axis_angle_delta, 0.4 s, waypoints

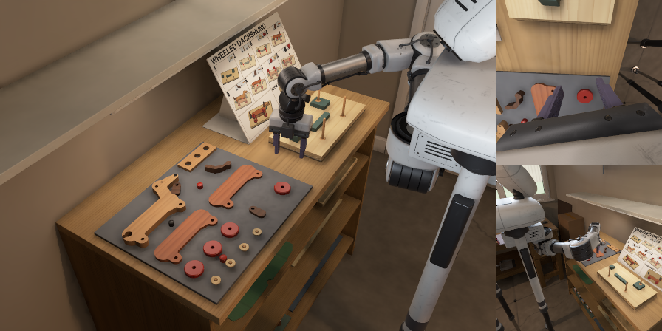R 593 -79 95, 0 0 -100, -96 -27 0, 62. Base. Camera 88 900 956, 42 -64 -64, -84 -54 -1

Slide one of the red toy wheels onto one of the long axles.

position: -1.7 6.9 -2.7; rotation: 0.00 0.00 -1.00 1.0
base: 0.0 0.0 0.0
